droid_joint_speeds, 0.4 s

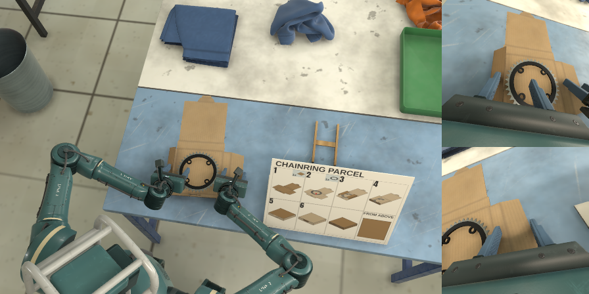R joints 62 35 -90 101 18 -59 -102, 555 -89 17, 72 15 -68, 17 -98 -5, 60. L joints 77 31 -107 118 22 -85 -70, 481 99 57, 73 8 -68, 15 -99 5, 60. Torso joints 373. Base. Camera 88 -315 1455, 35 20 -92, 39 -92 -5

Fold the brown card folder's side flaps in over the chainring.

[0.00, -0.01, 0.01, -0.01, 0.00, -0.05, 0.03, 0.46, 0.00, 0.05, -0.16, -0.05, -0.19, 0.46, -0.19, 0.45, 0.000, 0.000, 0.000, 0.000]
